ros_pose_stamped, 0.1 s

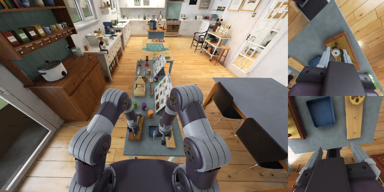R 325 -131 134, 0 0 -100, 0 -100 0, 94. L 378 81 105, -1 0 -100, 73 68 0, 38. Base. Camera 24 0 865, 72 0 -70, 0 -100 0
right_pose: {position: {x: 0.3247, y: -0.1309, z: 0.1335}, orientation: {x: -1.000, y: 0.000, z: 0.001, w: 0.000}}
right_gripper: {position: 0.0940}
left_pose: {position: {x: 0.3782, y: 0.0814, z: 0.1054}, orientation: {x: -0.400, y: -0.916, z: 0.001, w: 0.003}}
left_gripper: {position: 0.0382}
base: {forward: 0.0000, left: 0.0000, turn_left: 0.000}

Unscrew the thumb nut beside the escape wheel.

right_pose: {position: {x: 0.3247, y: -0.1307, z: 0.1335}, orientation: {x: -1.000, y: 0.000, z: 0.001, w: 0.000}}
left_pose: {position: {x: 0.3781, y: 0.0813, z: 0.1057}, orientation: {x: -0.496, y: -0.868, z: 0.001, w: 0.003}}
base: {forward: 0.0000, left: -0.0001, turn_left: 0.000}
